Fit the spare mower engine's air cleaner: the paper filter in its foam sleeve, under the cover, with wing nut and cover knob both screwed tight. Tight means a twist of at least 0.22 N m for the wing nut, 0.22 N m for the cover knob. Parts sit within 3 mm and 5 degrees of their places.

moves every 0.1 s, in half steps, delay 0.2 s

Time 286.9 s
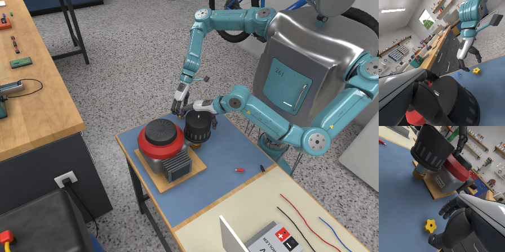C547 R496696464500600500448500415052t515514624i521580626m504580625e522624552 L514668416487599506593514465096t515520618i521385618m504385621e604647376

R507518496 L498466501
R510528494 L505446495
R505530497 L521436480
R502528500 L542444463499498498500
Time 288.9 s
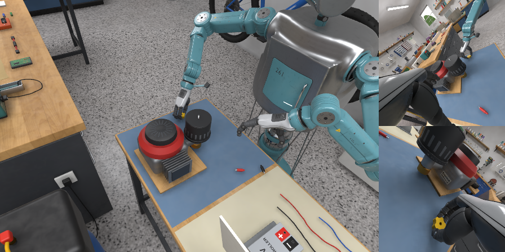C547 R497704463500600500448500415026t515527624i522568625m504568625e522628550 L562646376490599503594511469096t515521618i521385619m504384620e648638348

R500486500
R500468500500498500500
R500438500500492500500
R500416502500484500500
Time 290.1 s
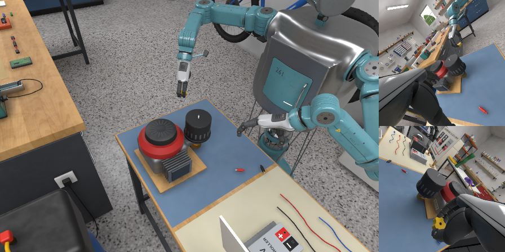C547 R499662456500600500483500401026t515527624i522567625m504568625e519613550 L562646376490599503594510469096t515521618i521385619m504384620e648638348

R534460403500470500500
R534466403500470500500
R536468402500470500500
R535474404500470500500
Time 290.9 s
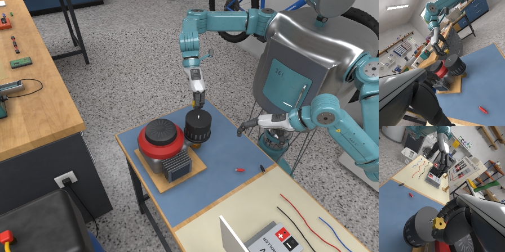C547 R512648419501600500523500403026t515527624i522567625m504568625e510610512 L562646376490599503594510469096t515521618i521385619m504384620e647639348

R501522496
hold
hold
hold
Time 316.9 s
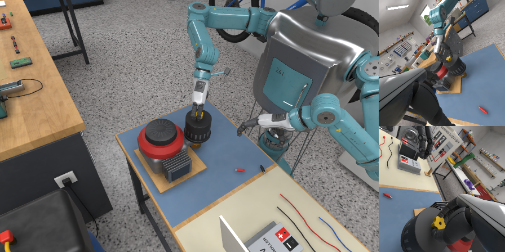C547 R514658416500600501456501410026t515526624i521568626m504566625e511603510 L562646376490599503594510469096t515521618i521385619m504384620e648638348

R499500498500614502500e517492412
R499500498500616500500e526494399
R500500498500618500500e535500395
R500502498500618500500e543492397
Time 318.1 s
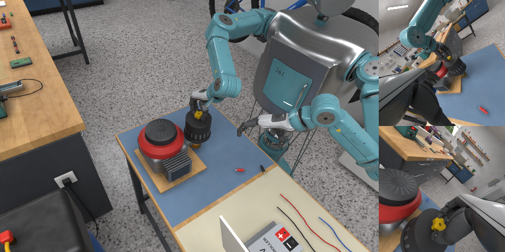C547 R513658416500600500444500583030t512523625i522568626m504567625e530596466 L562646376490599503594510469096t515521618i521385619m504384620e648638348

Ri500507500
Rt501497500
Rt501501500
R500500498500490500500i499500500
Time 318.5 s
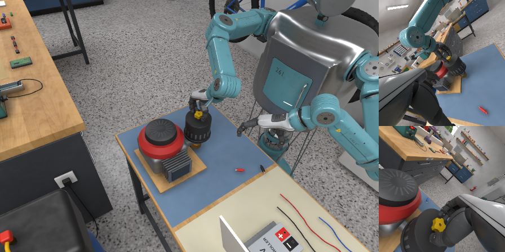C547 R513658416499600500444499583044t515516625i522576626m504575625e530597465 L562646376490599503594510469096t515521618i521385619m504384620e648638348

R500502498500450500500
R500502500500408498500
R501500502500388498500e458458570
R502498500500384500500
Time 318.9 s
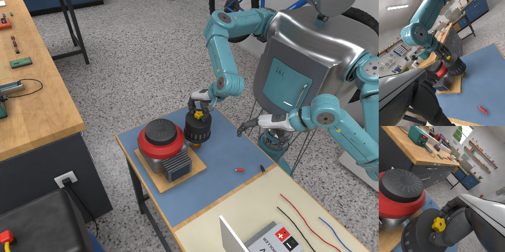C547 R513658416500600500420499560043t515518625i521576626m504575626e527594471 L562646376490599503594510469096t515521618i521385619m504384620e648638348

R502500500500384500500
R502502500500384498500e457486595
R501500502500384498500e464490600
R501500502500384498500e468502599
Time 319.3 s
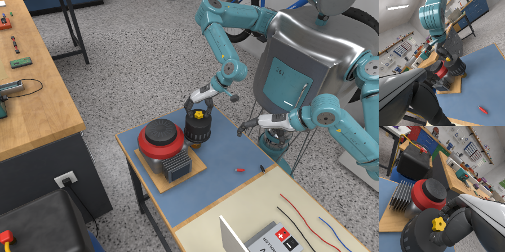C547 R513658416499600500400499491043t515518625i521576626m504575626e520589483 L562646376490599503594510469096t515521618i521385619m504384620e648638348

R502500500499384498500e474512592
R500500502499388498500e484506574 Le502496499
R500502502499402498500e494500550
R496500499499418498500e493510527
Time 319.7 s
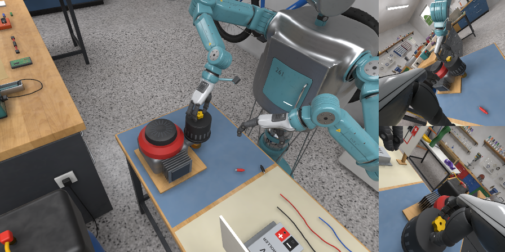C547 R514658416500600501440500420043t515518625i521576626m504575626e514588502 L562646376490599503594510469096t515521618i521385619m504384620e648638348

R497498497500428498500e492526517 Le495504503
R496498499500428500500e488550505
R498502500500426500500e487578501
R496500499498422500500t500503500i500497500m500498500e491590487
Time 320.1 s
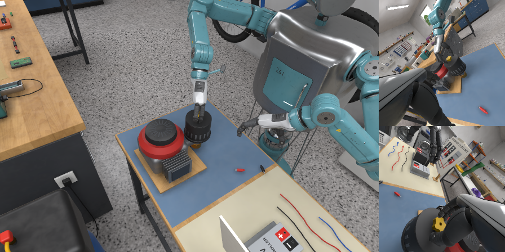C547 R514658416500600501495501400043t515518625i521576626m504575626e513590510 L562646376490599503594510469096t515521618i521385619m504384620e648638348

R500500500500412500500t500508500i500491500m500492500e499588463
R500502500500402500500t500513500i500486500m500488500e508564432
R499502498500454500500t500513500i500487500m500487500
R500500500500536500500t500500499i500498499m500494499
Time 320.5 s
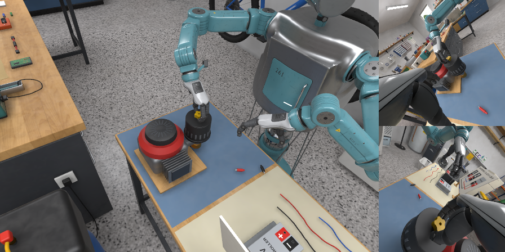C547 R514658416500600500551500414033t515523625i521570626m504571626e511607507 L562646376490599503594510469096t515521618i521385619m504384620e648639348

R500502502501586502500t499506498i500494498m500499499
R498502501500592502500t501512497i500491497m500498498
R500500500500588502500t502516496i499488497m500495498e498454533
R500500500500584500500t503518496i499487497m500494498e501452513
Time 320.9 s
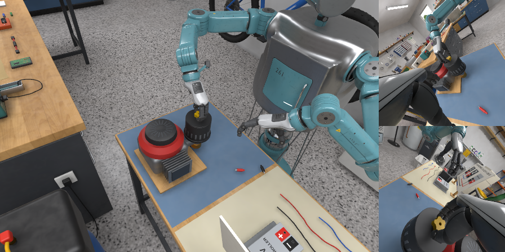C547 R514658416500600501523501403028t514524625i522567626m504566626e511607510 L562646376490599503594510469096t515521618i521385619m504384620e648638348

R500500500500584500500e505454497
R500500500500586502500e504468482
R500500500498592501500e506478465
R500500500498602501500
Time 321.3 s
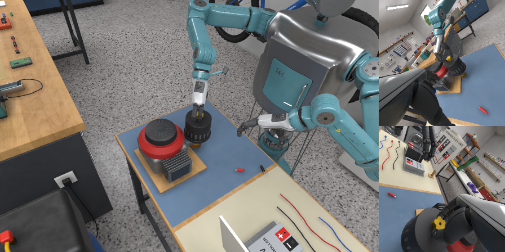C547 R514658416500600501470501405027t515525625i521567626m503566625e511600511 L562646376490599503594510469096t515521618i521385619m504384620e648638348

R500500500500610500500
R500500498500614500500e523494405
R499500498500616500500e531498398
R499502498501618502500e539506398
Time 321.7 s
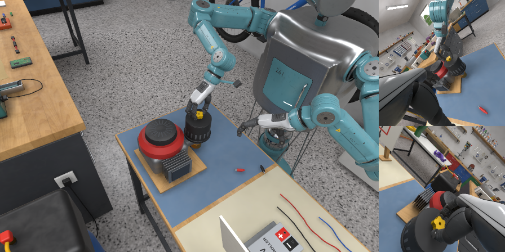C547 R513658416501600500414500449026t515525625i521566626m503565625e513597501 L562646376490599503594510469096t515521618i521385619m504384620e648638348

R500502500502618500500e544514402
R502502500502618500500t503515496i499490497m501496498e551500407
R500502500502618500500t501506499i500496499m500498499e558488413
R500500500502612500500t500499500i500501500m500501500e560488422
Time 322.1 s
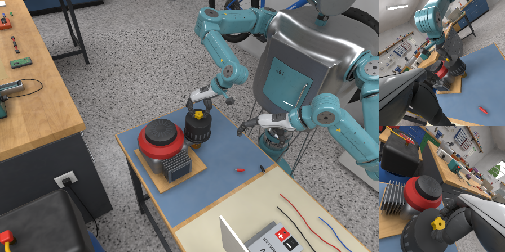C547 R513658416500600500408500540026t515524625i521566626m504565625e522598476 L562646376490599503594510469096t515521618i521385619m504384620e648638348

R502500499500542500500t500499500e530478468
R502502499500452500500t501499500i500502500m500502500e491466522
R502502500500398500500t500498500i500502500m500502500
R502500500500384500500t500496500i500504500m500504500
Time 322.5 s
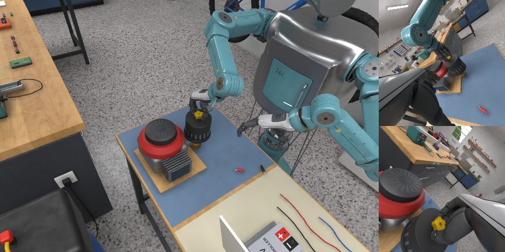C547 R513658416500600501423499564030t514522625i522568626m503567626e528593469 L562646376490599503594510469096t515521618i521385619m504384620e648638348

R502500499500382498500t500493500i500510499m500508500
R502498499500384498500t501496500i500507499
R500498500499384498500i500504499e460492599
R500498502499384498500t501501500e466500601
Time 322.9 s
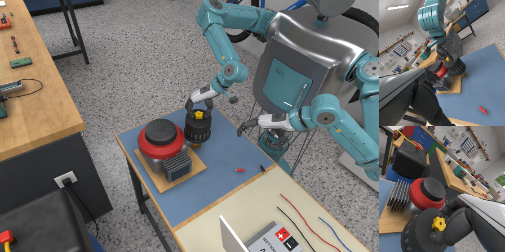C547 R514658416500600501400500497041t514518625i522575626m503573626e521589481 L562646376490599503594510469096t515521618i521385619m504384620e648638348

R500498502498386500500i500499500m501500500e473508594
R500502502498392500500t500501499e479512579
R498500500500402498500
R498498500500414498500
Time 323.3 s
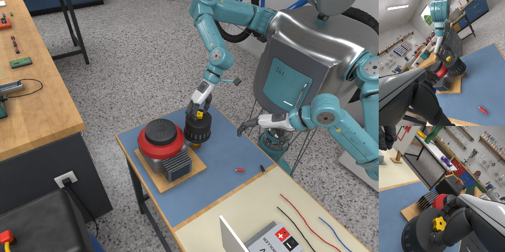C547 R514658416499600501435500424043t515518625i522576625m504576625e514588501 L562646376490599503594510469096t515521618i521385619m504384620e648638348

R498498500499422498500
R496500499499426498500
R496500499500426500500e489562502
R498500500500424500500e490582491
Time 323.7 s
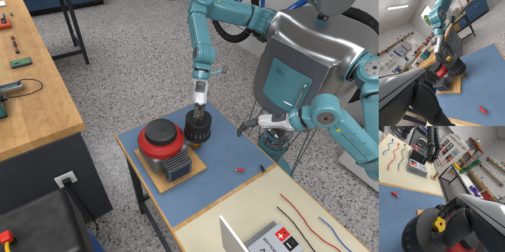C547 R514658416500600501497501400043t515518624i522576625m504575625e512593510 L562646376490599503594510469096t515521618i521385619m504384620e648638348

R500500500500418500500t500504500i500495500m500495500e496592472
R500500502500404500500t500510500i500489500m500489500e507574444
R500502502498424500500t500511500i500488500m500488500e508540449
R502502500500500500500t500510501i500488500m500489500
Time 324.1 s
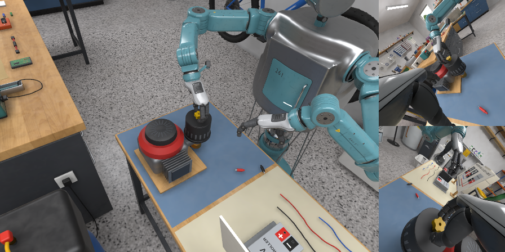C547 R514658416500600501553501415035t515522624i522571626m504571626e511610505 L562646376490599503594510469096t515521618i521385619m504384620e648638348

R500502500502568500500t500500499i499499499m500499499
R498504501500592502500t500506498i499498498m500499498
R498504501500590502500t501511496i499495497m500497497
R498502500500586500500t501513497i499491498m500495498
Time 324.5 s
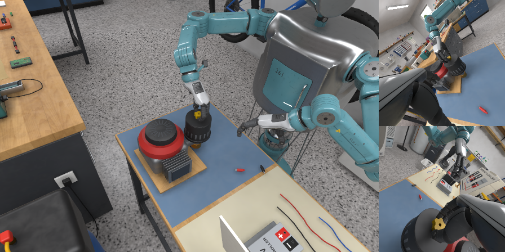C547 R514658416500600501530501405028t515524624i521567626m504567626e511608509 L562646376490599503594510469096t515521618i521385619m504384620e647639348

R498502500498586500500
R500502500498584501500
R498502500500590502500
R499502498500600500500
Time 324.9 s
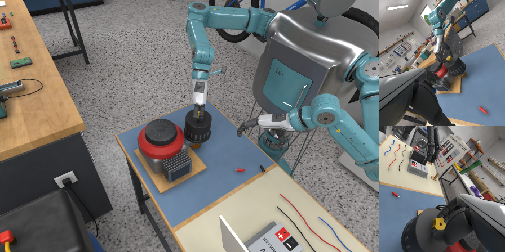C547 R514658416500600500471500404026t515526624i521567626m504567625e511603511 L562646376490599503594510469096t515521618i521385619m504384620e647639348

R499502498500610500500
R498502500500616500500e519494412
R498502501500618502500e528496402
R500502502501616502500e534502399
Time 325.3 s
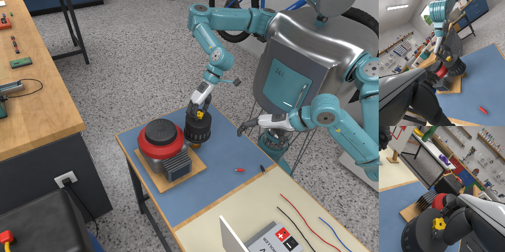C547 R514658416501600500413501451026t515525624i521566625m504567625e513602498 L562646376490599503594510469096t515521618i521385619m504384620e647638348

R500502502502616500500e542492401
R500502502502616500500e551472405
R501502502502618500500t501507499i500496499m500497500e561460410
R501502502500618502500t500501500i500499500m500499500e563474418
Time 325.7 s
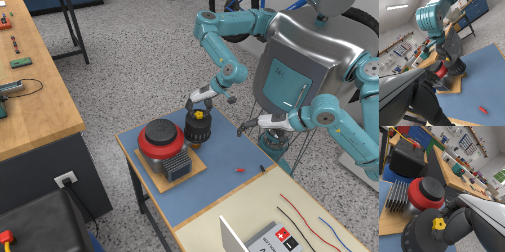C547 R513658416500600500402500522026t515525624i521566626m504567625e518601483 L562646376490599503594510469096t515521618i521385619m504384620e648638348

R501502502500596502500t500499500i500501500m500501500e547500439
R502502500500552500500t500499500i500502500m500502500
R502502500t500498500i500502500m500502500
Rt500498500i500502500m500503500
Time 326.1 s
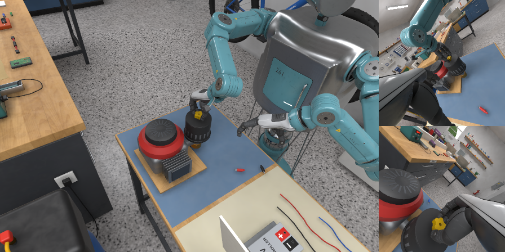C547 R513658416499600500442499582029t515523624i521568626m504568625e529596466 L562646376490599503594510469096t515521618i521385619m504384620e648638348

Rt500494500i499508500m500506500
Rt500495500i499509499m500506500
Rt500497500i500505500
R500500500500494500500
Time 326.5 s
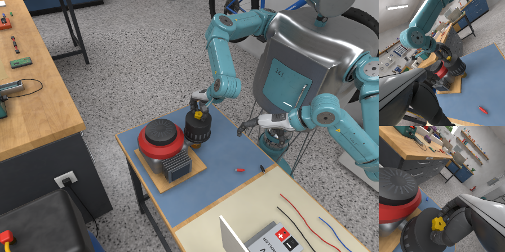C547 R513658416500600500444499583041t515519624i521575626m504574626e530597465 L562646376490599503594510469096t515521618i521385619m504384620e647639348

R498500500500460500500i500499500
R499500498500418500500
R498500500500394500500e460464564
R500500500500388500500e459462575
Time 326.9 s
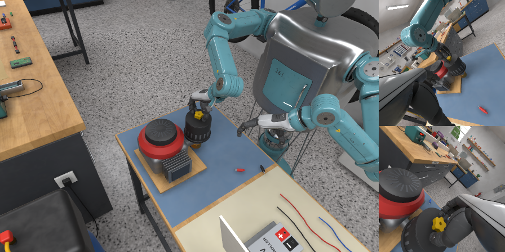C547 R513658416500600501429499571043t515518624i521576626m504575626e529596467 L562646376490599503594510469096t515521618i521385619m504384620e647639348

R501500502500388498500e460470583
R501500502500388498500e460480589
R501500502499388498500e463490594
R502502500500388498500e465502596
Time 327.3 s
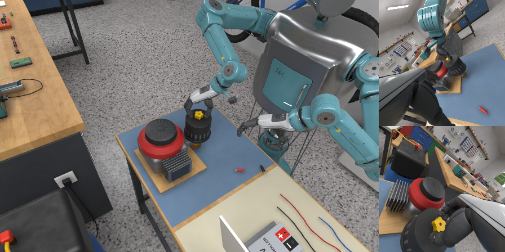C547 R513658416500600501400500498043t515518624i521576625m504575626e521589481 L562646376490599503594510469096t515521618i521385619m504384620e648638348

R500500500500390500500e472508592
R500500500498392500500e478512581
R500500502499402498500e489504561 Le498500500
R498500501500416498500e493502539
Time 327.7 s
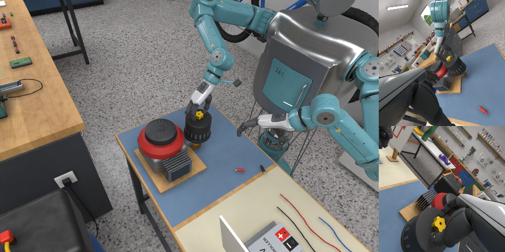C547 R514658416499600501439500421043t515518624i521576625m504575626e514589504 L562646376490599503594510469096t515521618i521385619m504384620e648638348

R496498499500424498500t500502500i500498500m500497500e494512523
R496500499499426498500t500508500i500492500m500492500
R497500497499428498500t500512500i500488500m500487500e488558507
R499500498498432500500t500511500i500488500m500487500e488576499
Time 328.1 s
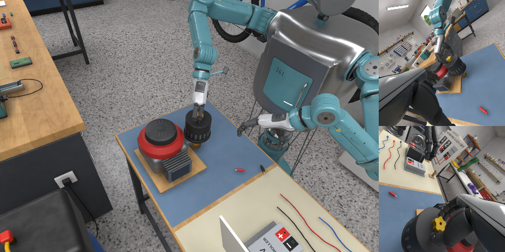C547 R514658416500600501486501401041t515519624i521575625m504574626e513590509 L562646376490599503594510469096t515521618i521385619m504384620e648638348

R500502500500474500500t500501500i500495500m500497499e493546502
R500502502500532500500t499505499i500498499
R500502502501568502500t499511497i500496498m500499498
R500502502502576500500t501515496i500493497m500496498e508452494
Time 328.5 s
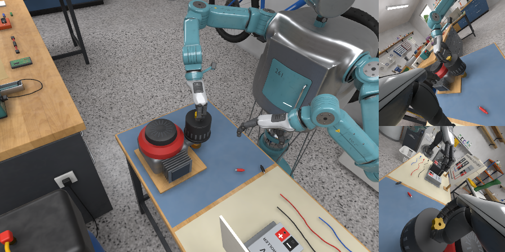C547 R514658416500600500515500401028t516523625i521567626m504566626e511601510 L562646376490599503594510469096t515521618i521385619m504384620e647639348

R500502500500578500500t502513497e508464483
R500500500500580500500t502513497i499490498m501493498e508472473
R498500500500592502500
R499500498500604502500
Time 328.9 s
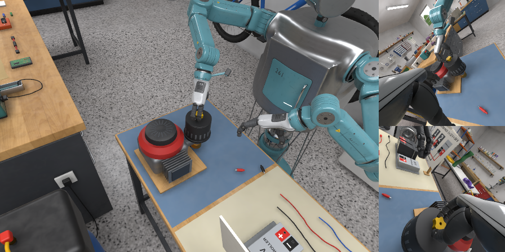C547 R514658416500600501462501408027t515526624i522567625m504567625e512593509 L562646376490599503594510469096t515521618i521385619m504384620e647639348

R499500498500612500500e521492414
R499500498498614500500e529494404
R499500498500614502500e536500402
R500500500500614502500e539510406
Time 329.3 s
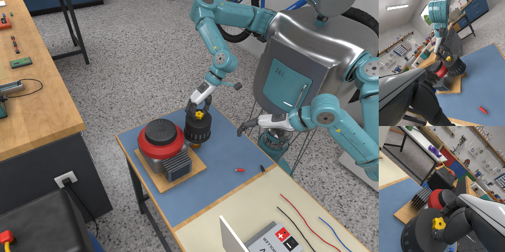C547 R513658416500600500406500467027t515525625i521566626m504566625e516590492 L562646376490599503594510469096t515521618i521385619m504384620e647639348

R500500500500614500500e542520411
R500500500500612500500t502511498i500494499m500496499e542528420
R500500500502612500500t501504500i500498500m500499500e549522423
R500498498500598500500t500499500i500501500m500501500e544518437
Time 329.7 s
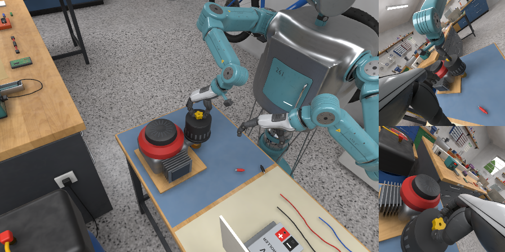C547 R513658416500600500407500536027t514525625i521566626m504566626e522592478 L562646376490599503594510469096t515521618i521385619m504384620e648638348

R500498498500524500500t500499500i500501500m500501500e514496483
R500500498500440500500t500498499i500502499m500501499e480474532
R502500499500396500500t500497500i500502500m500502500
R504502501500388498500t500495500i500507500m500506500
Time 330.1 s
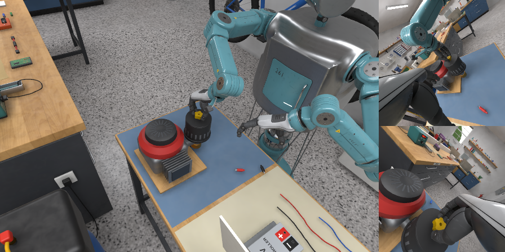C547 R513658416499600500428499569030t514523625i521568626m504568626e529595467 L562646376490599503594510469096t515521618i521385619m504384620e647639348

R502500500500388498500t501494500i500507500m500507500
R500500500500388498500t501497500
R500500500500388500500e463492596
R501502502498388500500e466500597
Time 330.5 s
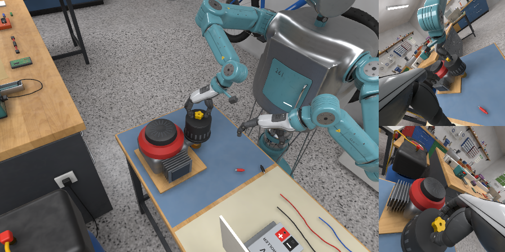C547 R513658416500600501400500497042t514518625i521574626m504574626e521590482 L562646376490599503594510469096t515521618i521385619m504384620e647639348

R501500502499388498500e473506594
R500502502500390498500e478514583
R498498501500402498500e487512561
R498500501499414498500e493514539 Le502500500
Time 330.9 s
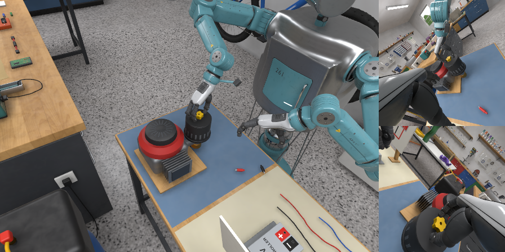C547 R514658416499600501441500420043t515518625i521575625m504575626e513590504 L562646376490599503594510469096t515521618i521385619m504384620e648638348

R499498498499422498500t500505500i500496500m500496500
R498502500498426500500t500511500i500491500m500490500
R496500499498426500500t500513500i500488500m500487500
R498500500500438500500t500512500i500488500m500488500
